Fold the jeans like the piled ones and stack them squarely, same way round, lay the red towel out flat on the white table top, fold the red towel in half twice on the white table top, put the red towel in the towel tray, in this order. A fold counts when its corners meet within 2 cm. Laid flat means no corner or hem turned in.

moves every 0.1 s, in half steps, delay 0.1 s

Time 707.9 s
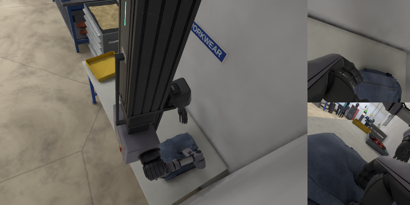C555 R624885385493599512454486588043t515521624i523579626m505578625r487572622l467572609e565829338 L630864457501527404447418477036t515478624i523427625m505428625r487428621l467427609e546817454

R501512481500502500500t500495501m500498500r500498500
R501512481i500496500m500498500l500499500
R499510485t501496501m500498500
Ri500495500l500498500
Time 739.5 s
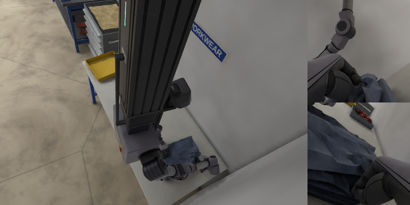C555 R658887372499600500481500598000t513547622i521550625m505551626r489547622l472548610e590818334 L583885379531563429475578558000t514451622i521446625m505451625r489453621l472452609e499834409

R499478502 L499478504
R496474500 L496474518501496503500
R492472499 L491470535505492504500
R490468498 L487468546507488505500
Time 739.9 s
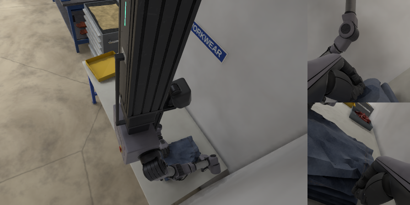C555 R657882373499600500481500598000t513547622i521549625m505551626r489547622l472548610e589819334 L582880381532563429474578557000t514451622i521446625m505451625r489453621l472452609e496833408

R490468498t505516493i499489495m500493497r500504500l499504500 L488468551505486504500
R489466496 L489466553505486504500m500509494r500496500l499496500
R488468498 L487466553507486505500
R488466498t505519491i499487494m500493496r500501500 L487464553507486505500
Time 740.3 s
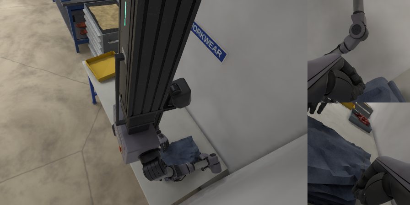C555 R655875372499600500481500598000t513546622i521551626m505551626r489550622l471551610e585821332 L580873392536567435467574558000t514451622i521446625m505451625r489452621l472451609e487833413

R488468498t506527485i499482491m500490494 L487464553507486503500m500509495
R490468498t506528484i498481490 L487464553507486503500
R491466497t507528484 L489464552507486505500
R489466496m500489494 L489464553507486505500t506473484
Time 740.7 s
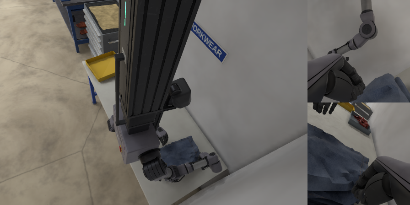C555 R653868372499600500481500598000t513548622i521550625m505551626r489551622l471552610e583823332 L577865403540572443459570559000t514451622i521446625m505450625r489449621l471448609e477831422

R488466498t507527484 L489466553507484505500
R490468498 L489466553507486505500
R493468497 L490468550507486503500
R494480498 L494478532
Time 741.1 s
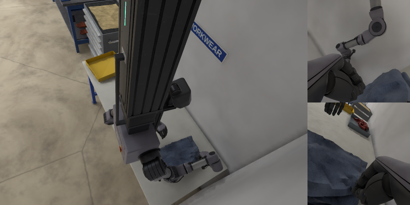C555 R650861371499600500481500598000t513548622i521550625m505552626r489551622l471552610e581824331 L575858415542576451450565557000t514451622i521446625m505450625r489449621l471448609e468827434

L496494511
R501500498
hold
hold
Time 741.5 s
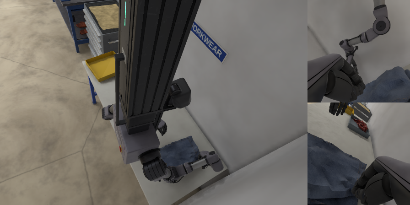C555 R650858371499600500481500598000t513548622i521550625m505552626r489551622l471552610e581824331 L575855419544577454448564557000t514451622i521446625m505450625r489449621l471448609e465824440

hold
R500512517502498501500
R501522532504498500500
R502528541506498500500
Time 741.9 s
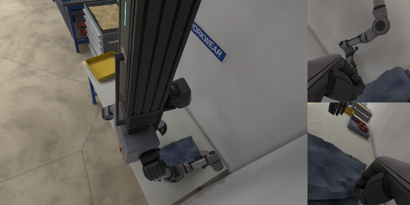C555 R650860373499600501480499598000t513548622i521550625m505552626r489551622l471552610e581824332 L575855419544577454448564557000t514451622i521446625m505450625r489449621l471448609e465824440

R502530541506496500500
R502530539504496500500
R502528539504496500500
R501528537504498500500
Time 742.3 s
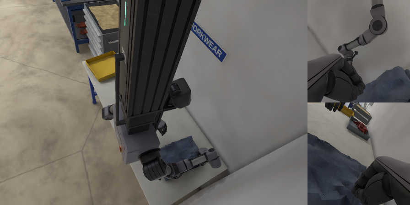C555 R650866381498600504478495597000t513548622i521550625m505552626r489551622l471552610e582822337 L575855419544577454448564557000t514451622i521446625m505450625r489449621l471448609e465824440

R502526529504498501500
R501524515
R502524507
R500526500
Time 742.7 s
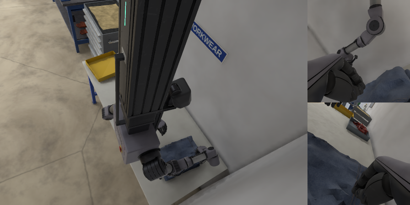C555 R651871387497600507476493597000t513548622i521550625m505552626r489551622l471552610e584820340 L575855419544577454448564557000t514451622i521446625m505450625r489449621l471448609e465824440

R500524500
hold
R500504500
hold
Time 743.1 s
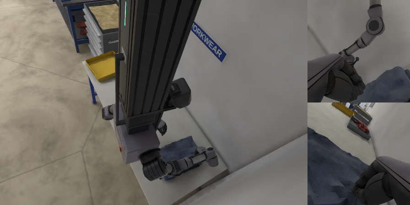C555 R651875387498600507476493597000t513548622i521550625m505552626r489551622l471552610e584820340 L575855419544577454448564557000t514451622i521446625m505450625r489449621l471448609e465824440

hold
hold
R500504500
R500508500
R500508500
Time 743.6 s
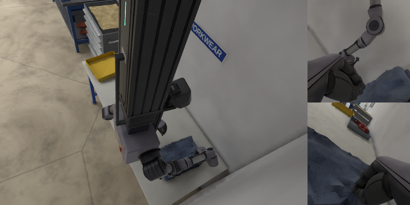C555 R651876387498600507476493597000t513548622i521550625m505552626r489551622l471552610e584820340 L575855419544577454448564557000t514451622i521446625m505450625r489449621l471448609e465824440

R500508500
R500510500
R500510500
R500508500
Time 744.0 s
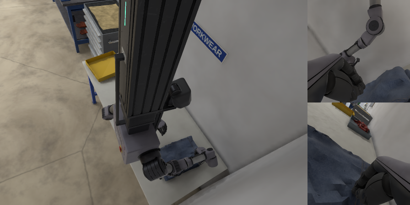C555 R651878387498600507476493597000t513548622i521550625m505552626r489551622l471552610e584820340 L575855419544577454448564557000t514451622i521446625m505450625r489449621l471448609e465824440

R500508500i498478490m500488494r500496500l501496500
R500508500
R500508500
R500508500i498479489
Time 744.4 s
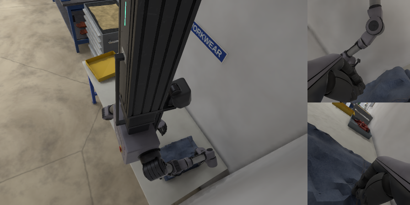C555 R651879387498600507476493597000t512548622i520548625m505552626r489548622l472549610e584820340 L575855419544577454448564557000t514451622i521446625m505450625r489449621l471448609e465824440

R500510500
R500508500
R500508500
R500508500
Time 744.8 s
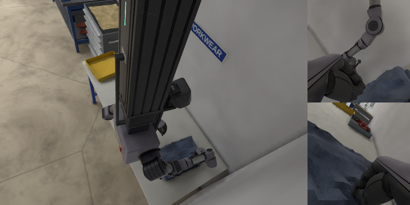C555 R651881387498600507476493597000t512548622i520547625m505552626r489547622l472548610e585819340 L575855419544577454448564557000t514451622i521446625m505450625r489449621l471448609e465824440

R500510500
R500510500
R500510500
R500508500
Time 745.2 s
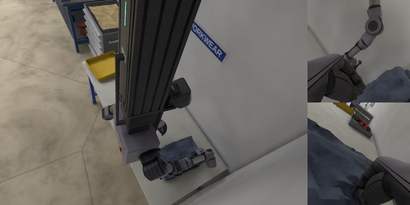C555 R651883387498600507476493597000t512548622i520547625m505552626r489547622l472548610e585819340 L575855419544577454448564557000t514451622i521446625m505450625r489449621l471448609e465824440

R500508500
R500510500
R501510498
R500500500
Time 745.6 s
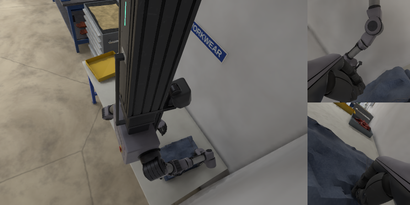C555 R651885387498600507476493597000t512548622i520547625m505552626r489547622l472548610e586819341 L575855419544577454448564557000t514451622i521446625m505450625r489449621l471448609e465824440

hold
hold
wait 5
R501502503
R504502506
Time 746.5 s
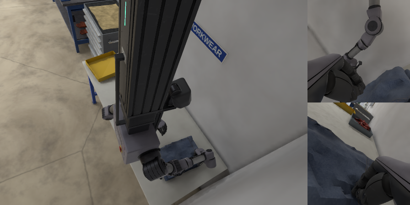C555 R651884387498600507476493597000t512548622i520547625m505552626r489547622l472548610e586819341 L575855419544577454448564557000t514451622i521446625m505450625r489449621l471448609e465824440

R505502508
R505502510
R505500510
R505500510
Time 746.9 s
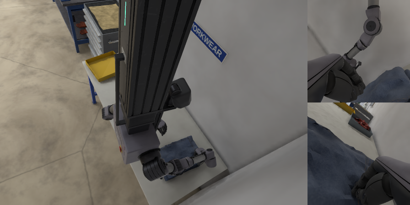C555 R652884388498600507476493597000t512548622i520547625m505552626r489547622l472548610e587818342 L575855419544577454448564557000t514451622i521446625m505450625r489449621l471448609e465824440

R507502511
R505502510
R505502510
R505500510
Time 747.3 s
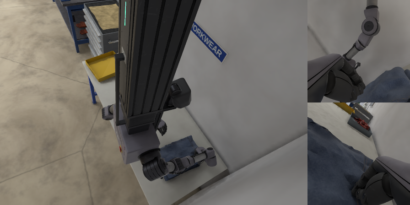C555 R653884390498600507476493597000t512548622i520547624m505552626r489547622l472548610e589816343 L575855419544577454448564557000t514451622i521446625m505450625r489449621l471448609e465824440

R507500511
R505502510
R505502510
R505500508
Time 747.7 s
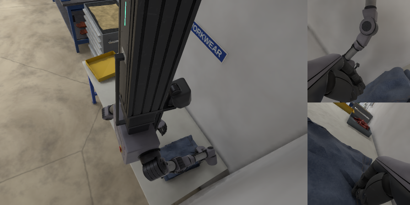C555 R654884392497600507476493597000t512548622i520547624m505552626r489547622l472548610e591814345 L575855419544577454448564557000t514451622i521446625m505450625r489449621l471448609e465824440

R504500506
R501502503
hold
hold
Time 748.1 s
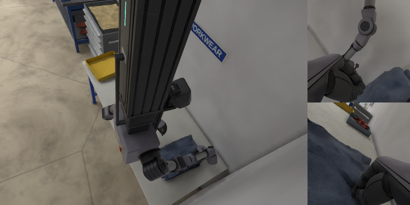C555 R654884393498600507476493597000t512548622i520547624m505552626r489547622l472548610e592813345 L575855419544577454448564557000t514451622i521446625m505450625r489449621l471448609e465824440

hold
R500492500
R500482500
R501478503m500488493
R501480503
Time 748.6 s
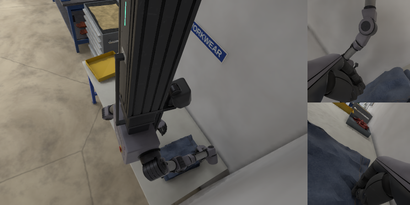C555 R655882393498600507476493597000t512548622i520547625m505552626r489547622l472548610e591813345 L575855419544577454448564557000t514451622i521446625m505450625r489449621l471448609e465824440

R501478503
R501476498
R496470488
R491464473
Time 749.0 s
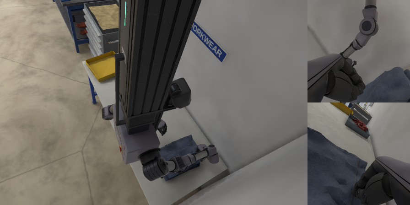C555 R655877393498600507476493597000t512548622i520547625m505552626r489547622l472548610e590814345 L575855419544577454448564557000t514451622i521446625m505450625r489449621l471448609e465824440

R484458462500500500500
R484454458t507525486i499485492m500489494r500504500l499504500
R484452456
R484452456t507526486
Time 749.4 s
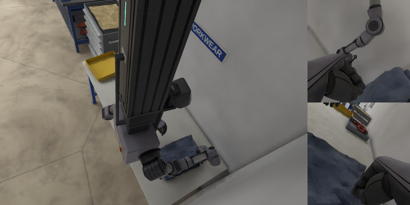C555 R652868386499600507477493597000t512548621i520548625m505552626r489549622l471550610e584820341 L575855419544577454448564557000t514451622i521446625m505450625r489449621l471448609e465824440

R484452458t507527485i499483491
R484452456t506520490i499487494m500490495
R486452456m500490495
R487458459
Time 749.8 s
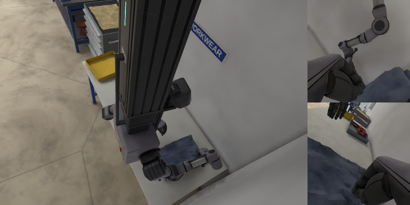C555 R648858376499600507477493597000t512548622i521549625m505552626r489551622l471552610e581823334 L575855419544577454448564557000t514451622i521446625m505450625r489449621l471448609e465824440

R492472476t506519490
R497490490t506520490i499485493
Rt506521489
Rm500490494
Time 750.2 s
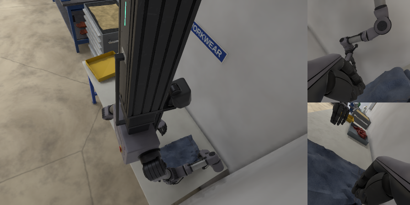C555 R647853372498600507476493597000t512548622i521550625m505552626r489551622l471552610e581824329 L575855419544577454448564557000t514451622i521446625m505450625r489449621l471448609e465824440

hold
Rt506522488i499484492
Rt507524487i499483492m500489494
Rt507525486i499483491m500488494
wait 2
Rt507525485
Rt507526484i499483491
hold
R496506505t507526485m500487493
R489522517
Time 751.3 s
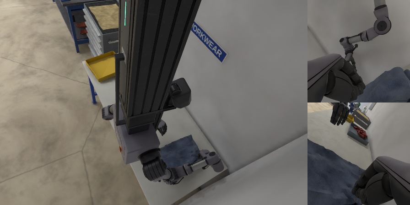C555 R647853372498600507476493597000t512549621i521548624m505553626r489551622l471552610e581824329 L575855419544577454448564557000t514451622i521446625m505450625r489449621l471448609e465824440

R485538529t507525486i499484492
R484542532t507524486m500488493
R484542530
R483542530
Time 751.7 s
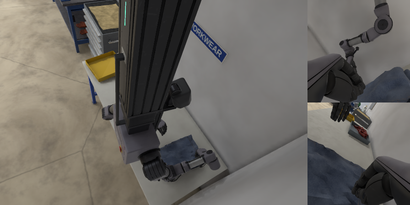C555 R644860378498600507476493597000t512549621i521549625m505553626r489551622l471552610e578825333 L575855419544577454448564557000t514451622i521446625m505450625r489449621l471448609e465824440

R481542529t507526485i499483491m500487493
R484540526
R488538521
R494534511
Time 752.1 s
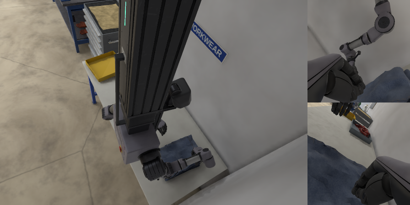C555 R640869383498600507476493597000t512549621i521548624m505553626r489551622l471552610e573826338 L575855419544577454448564557000t514451622i521446625m505450625r489449621l471448609e465824440

R497530503
R497530501
R499524502
R499514502
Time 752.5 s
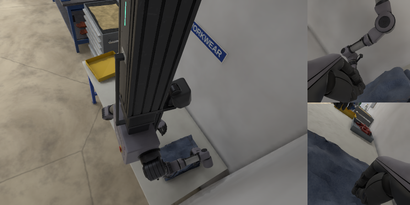C555 R640876384498600507476493597000t512549621i521548624m505553626r489551622l471552610e572826339 L575855419544577454448564557000t514451622i521446625m505450625r489449621l471448609e465824440

R502504501
hold
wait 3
R500504500
R500508500
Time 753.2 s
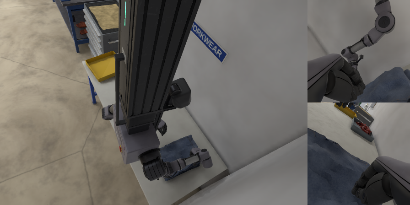C555 R640877385498600507476493597000t512549621i521548624m505553626r489551622l471552610e573826339 L575855419544577454448564557000t514451622i521446625m505450625r489449621l471448609e465824440

R500510500
R500510500
R500512500
R500512500
